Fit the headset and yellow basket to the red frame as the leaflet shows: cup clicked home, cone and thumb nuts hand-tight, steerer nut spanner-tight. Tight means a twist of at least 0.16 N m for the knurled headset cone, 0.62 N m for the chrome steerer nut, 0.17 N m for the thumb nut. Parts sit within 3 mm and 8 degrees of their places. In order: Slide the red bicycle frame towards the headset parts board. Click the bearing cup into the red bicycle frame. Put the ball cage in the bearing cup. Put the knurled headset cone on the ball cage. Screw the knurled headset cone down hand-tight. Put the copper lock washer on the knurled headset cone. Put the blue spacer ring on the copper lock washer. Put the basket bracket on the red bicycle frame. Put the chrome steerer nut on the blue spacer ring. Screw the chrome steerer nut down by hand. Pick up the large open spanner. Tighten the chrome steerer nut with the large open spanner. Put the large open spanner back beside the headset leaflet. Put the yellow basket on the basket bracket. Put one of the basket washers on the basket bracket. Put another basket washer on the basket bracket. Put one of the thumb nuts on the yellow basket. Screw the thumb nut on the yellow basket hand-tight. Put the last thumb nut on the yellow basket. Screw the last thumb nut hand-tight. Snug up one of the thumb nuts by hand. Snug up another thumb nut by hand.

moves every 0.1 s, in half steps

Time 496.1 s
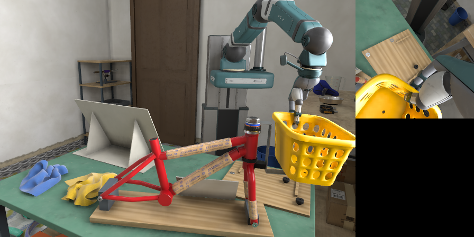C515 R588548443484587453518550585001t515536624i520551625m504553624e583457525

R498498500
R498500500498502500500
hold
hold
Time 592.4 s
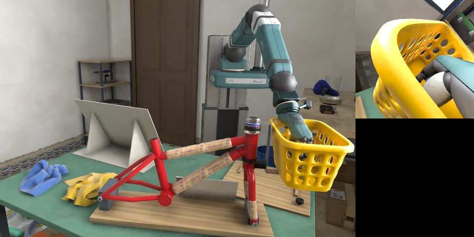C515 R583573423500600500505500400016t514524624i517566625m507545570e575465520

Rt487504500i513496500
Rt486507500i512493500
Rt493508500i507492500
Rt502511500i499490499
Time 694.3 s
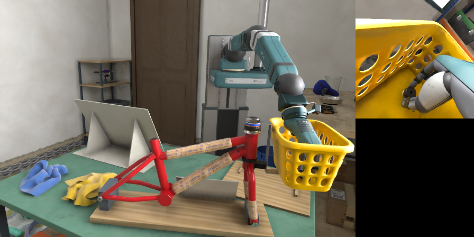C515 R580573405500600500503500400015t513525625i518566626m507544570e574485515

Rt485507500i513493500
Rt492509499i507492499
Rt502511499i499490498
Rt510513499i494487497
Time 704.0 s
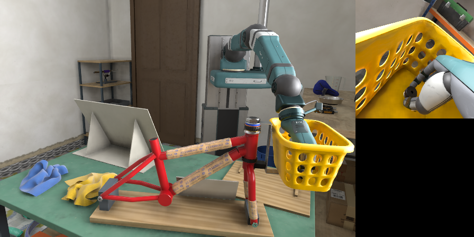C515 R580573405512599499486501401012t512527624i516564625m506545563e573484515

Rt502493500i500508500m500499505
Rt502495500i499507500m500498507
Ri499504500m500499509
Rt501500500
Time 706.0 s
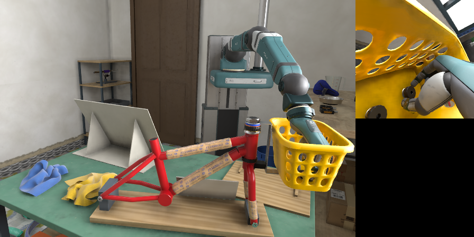C515 R580573405479598496532503405016t515525624i516568625m506543574e575485515

Ri499501500
hold
Rt500504500i500495500
Ri500495500
Ri500495500
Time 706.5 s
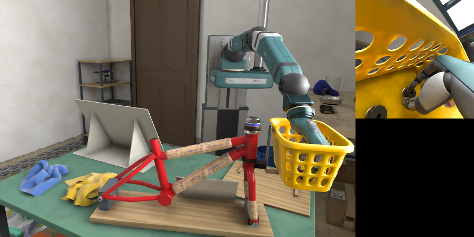C515 R580573405479598496532503405013t515526624i515566625m506543575e575486515

Rt500498500i500495500
R500500500i500495500
Ri500495500
Rt501511498i502490497m500500498
Rt502523494i504480492m500500497
Rt503532489i505472486
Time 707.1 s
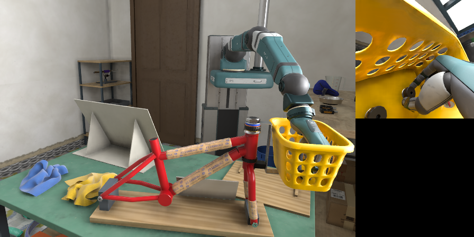C515 R581573405479598496532503405010t515527624i516561625m506544573e575486515

Rt503530489m500500497
Rt504530488i504472486m500500497
Rm500500497
Rm500500497
R498498500502504498500
R496498499504512491500i505472487m500500497
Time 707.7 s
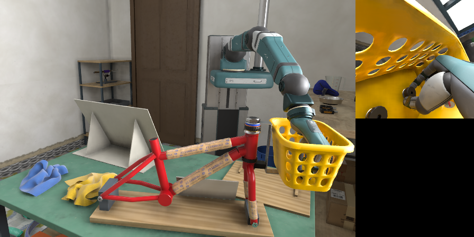C515 R581573405480598497531503405009t513528624i516560625m506544568e575486515

R496498499503520487500
R494498499503522485500t507530489m500500497
R494498499503522485500
R494500499503522487500m500500497
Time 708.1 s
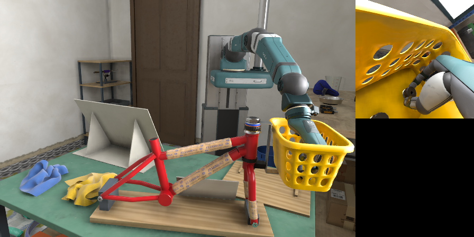C515 R580573405488599501519503402009t512528624i517560625m507544565e574487515

R494500499503520487500
R494498501501520485500t510530489m500501498
R494498501501522485500
R492500500501522485500
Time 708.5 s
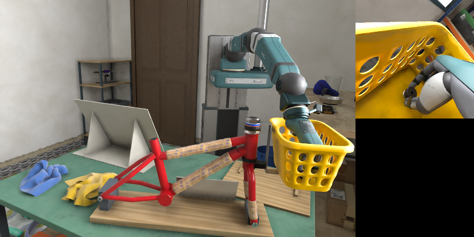C515 R581573405500600503502503400009t511528624i518561625m507545563e574487515

R492500500499522486500t512531488
R490498502499522486500
R492498502500516490500
hold
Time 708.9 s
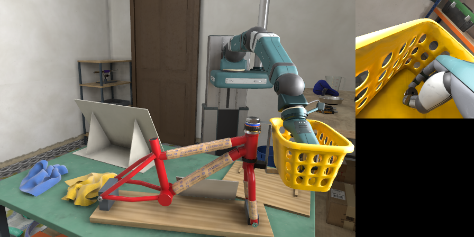C515 R581573405510599502489503401008t515529624i518560625m507545563e573486515

R492498502500504498500
hold
hold
R498500500500500500500
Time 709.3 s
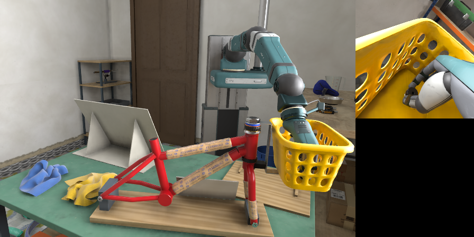C515 R581573405511599502487503401008t515530624i518560625m507545563e573486515

hold
hold
R496498501
R500500500
hold
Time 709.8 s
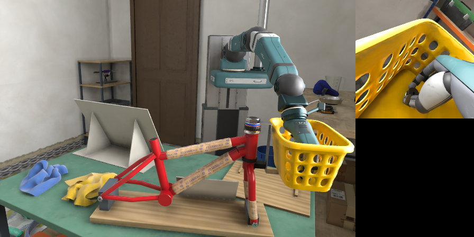C515 R581573405511599502488503401007t515530624i518559625m507545563e574486515

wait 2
Rt509528489i503475488
Rt505514496i501488496
Rt500499500i500501500
Rt500498500i500502500
Rt500496500i500504500
Rt501493500i500509500m500499503
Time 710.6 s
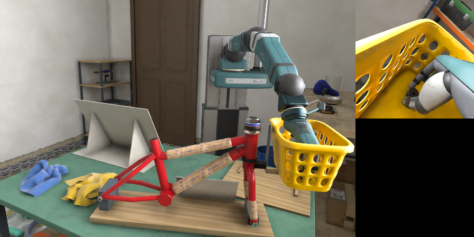C515 R581573405511599502488503401011t515527624i517562625m507545563e574486515

Rt501493500i499510500m500499506
Rt500497500i498508500
Ri498503500m500500506
Rm500500506
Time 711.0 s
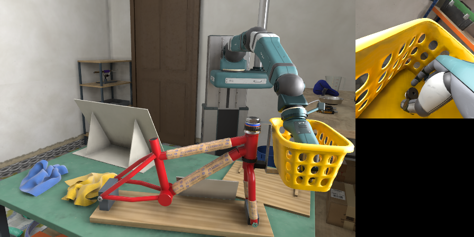C515 R581573405511599502488503401021t515522624i516571625m507544569e573486515

Rt500501500i499500500m500500506
R496498501498496502500t500503500i500498500m500500503
R492498502497492507500t501507499i501494499m500500499
R494498501498488509500t500502500i500498500m499500500
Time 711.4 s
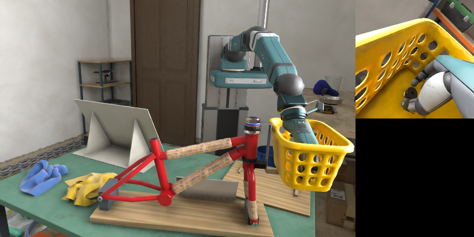C515 R580573405509600501490502400017t515525624i516569625m507543573e573485515

R498498500498484511500t500506499i500493499m500500499
R502498500498484511500t500499500i499500500m500500501
R502498500498486509500t500504499i500496499m500500499
R500498500497492507500t500497501i500504501m500500501
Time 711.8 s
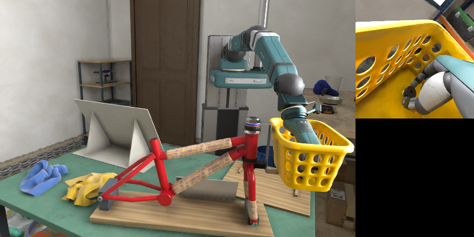C515 R580573405501600500501500400013t516527623i515566624m506543573e574485515

Rt500497501
R500500500t499496501
Rt499498500
R500500500500500500500t499500500
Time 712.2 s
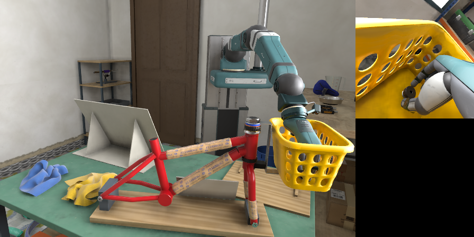C515 R580573405500600500502500400018t515524624i516569625m506543574e574484515

R500500500t500501500
Ri499499500
R502502502t500505500i499495500
Rt500505500i500495500
R500500500t500505500i500494500
Rt500499500i501494500
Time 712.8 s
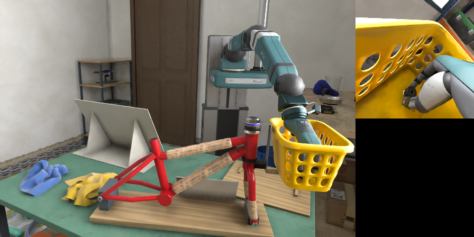C515 R580573405500600500502500400012t515527625i515565626m506543574e574484515

Rt500499500i500494500
Rt500505499i500496499
Rt501514497i502490497m500500498
Rt501516496i502488496m500500497
Rt500510498i501493498
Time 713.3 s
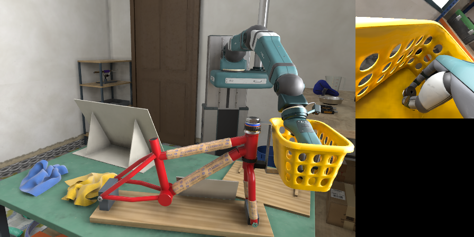C515 R580573405500600500502500400010t515528625i516562626m506543573e574485515

Rm500500497
Rm500500497
R500500502t500509498m500500497
R501500504
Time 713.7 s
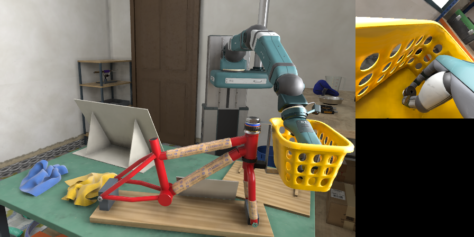C515 R580573405500600500502500400010t516529625i515563626m507544568e574484515

R501500504i501492497m500500497
R501500504
R501500506
Ri502489497m500500497
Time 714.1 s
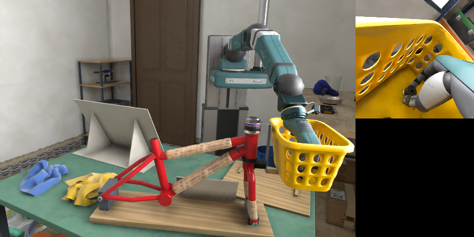C515 R580573406500600499502499400009t515530624i515564626m507544566e574483515

Rt500509497i502487496
Rt500510497i502485496m500501498
Rt501512496i503483494m500501498
Rt501514496i503481494
Rt501516495i504480493
hold
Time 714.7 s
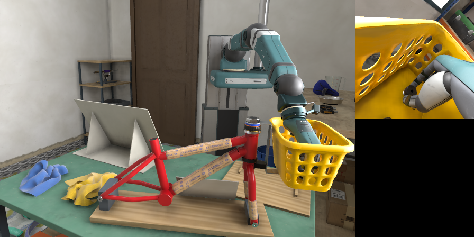C515 R580573406500600499502499400009t516530624i515563625m507545562e574483515

hold
hold
R501498504
hold
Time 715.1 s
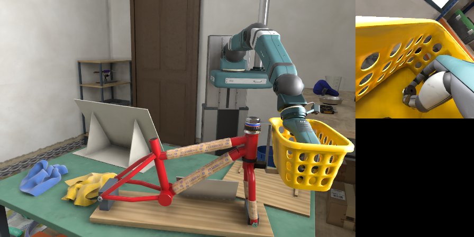C515 R580573406500600500502500400009t516531624i517564626m507545562e574483515

hold
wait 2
R502498500
R502498498t500512496i501485495
Rt500504499i500495499
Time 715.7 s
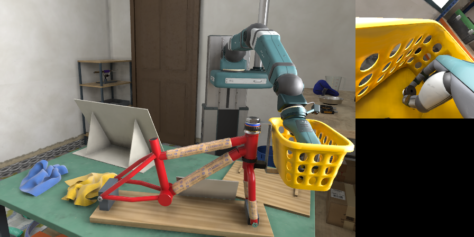C515 R580573406500600500502500400009t516530624i516563625m507545562e574483515

Rt500499500i500502500
Rt500498500i501504500
R500500500t500496500i501506500
Rt500492500i500508500m500499505
Ri499506500m500499506
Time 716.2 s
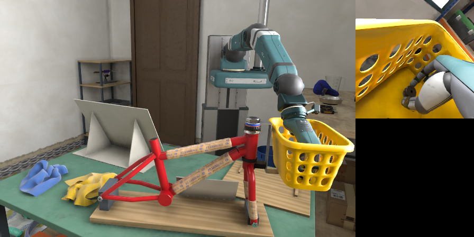C515 R580573406500600500502500400017t516525624i517569626m507544563e574483515

R500500500t499496500i498503500m500500506
R500498500m499500506
R500486500m499500506
R500472500
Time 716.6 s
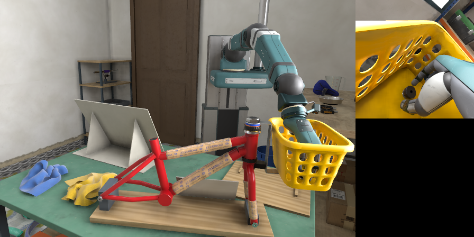C515 R580572406500600500502500400022t515521624i515573626m506544571e574482515

R500458500
R500454500
R500458500
R500470500m500500501
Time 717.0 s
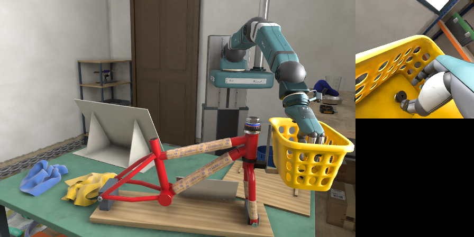C515 R580563406500600499502499400022t515521624i515573626m506544573e574476516

R500482500
hold
hold
hold
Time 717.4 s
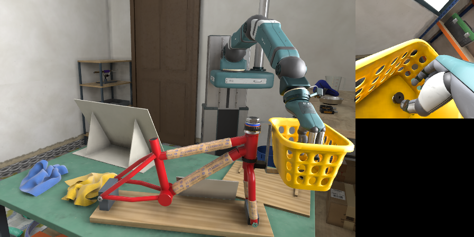C515 R580561406500600500502500400022t515521624i515573626m506543574e574475517

R500516500t500503500i500496499
R500532500t501507499i501492499m500500498
R500542500t500502500i500497500m501500500
R500542498t500507499i500493499m500500498
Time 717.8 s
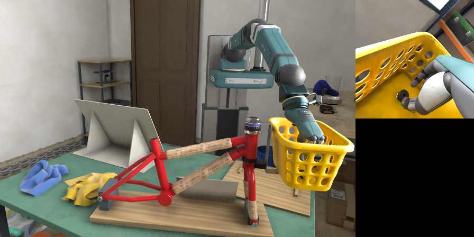C515 R580567406500600500502500400015t515525624i516568625m506543573e574479516

R500540500t499498500i499502500m500500501
R500530500
R500516500t500497501
R500504500
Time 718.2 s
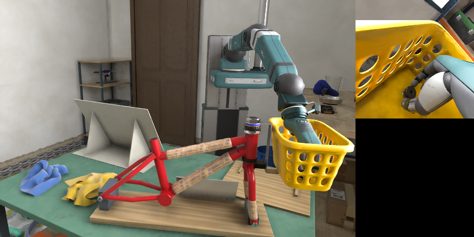C515 R580573406500600500502500400017t515524624i515569625m506543574e574483515

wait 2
Rt500506500i500496501
hold
Rt500506500i500495500
Rt500501500i500493500
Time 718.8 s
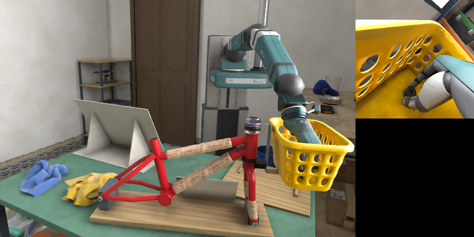C515 R580573406500600500502500400012t515528625i515566626m506543574e574483515

Ri500493500
Rt500503499i500498499
Rt501510498i501494498m500500499
Rt501516496i502489496m500500497
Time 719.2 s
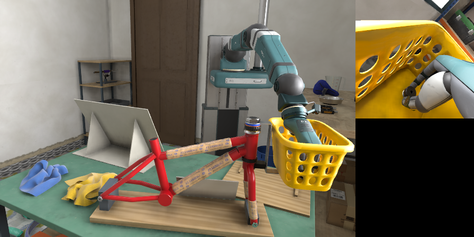C515 R580573406500600500502500400011t515527625i515563626m506543574e574483515

Rt502519495i503485495
Rt501517495m500500497
Rt501518495i502484495m500500497
Rm500500497
Rm500500497
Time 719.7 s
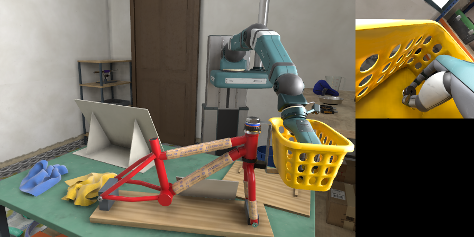C515 R580573406500600500502500400008t516530625i515563626m506544569e574483515

hold
Rm500500497
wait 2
Rm500500497
hold
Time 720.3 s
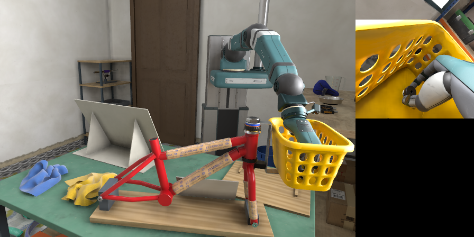C515 R580573406500600500502500400008t516530625i515563626m506544564e574483515

hold
Rm500501499
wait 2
Rt501509498i502492498m500499502
Rt500496500i500504500
Rt498495500i501505500m500499503
Rt493497500i506503500m500500503
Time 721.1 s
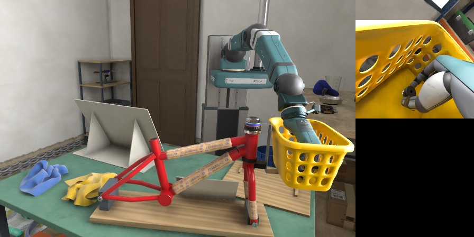C515 R580573406500600500502500400014t515526625i516566626m507543565e574483515

Rt488502500i511499500
Rt486506500i513494500m500500502
Rt490508500i509493500m500500502
Rt499510500i502490499
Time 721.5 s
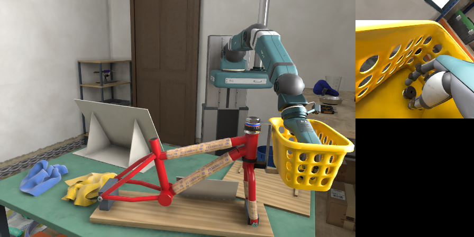C515 R580573406500600500502500400006t500531625i530561626m507543568e574483515

Rt509514498i495486496
Rt513516497i492484494m500500501
Rt514511499i493488496
Rt514511498
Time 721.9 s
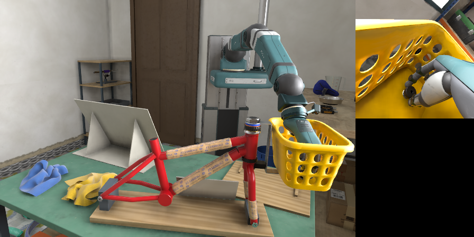C515 R580573406500600500502500400002t503534625i526558626m506543569e574483515

Ri495488495
Rt514512496i495488494m500500501
Rt515513496i494487494
Rt515514495
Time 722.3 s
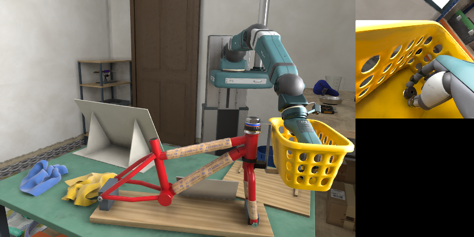C515 R581573406500600500503500400004t504532624i522559625m506543570e574483515

Rt516515495i495487494
hold
Ri498486495
Rt511498501i496503500
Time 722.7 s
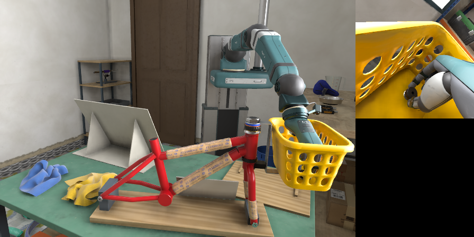C515 R581573406500600500503500400006t505531624i518560625m506543570e574483515

Rt511495501i497507500
Rt510495501
Rt501498500i503503500
Rt492501500i510499500
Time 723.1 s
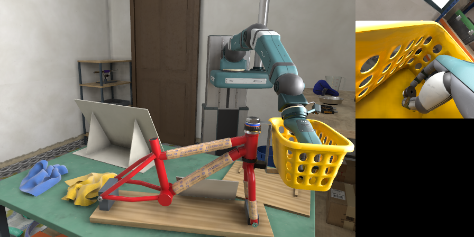C515 R580573406500600500502500400014t513526625i517567625m507544570e574483515

Rt486505500i513496500
Rt488507500i512494500
Rt496509500i505492500
Rt505513499i497488498
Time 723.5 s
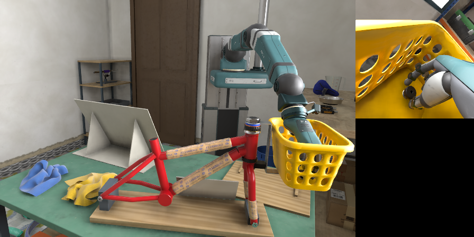C515 R580573406500600500502500400004t501533625i530560626m507544570e574483515

Rt512516498i492483495
Rt515511499i493487496
hold
Rt513511498i494488495
Rt513512496
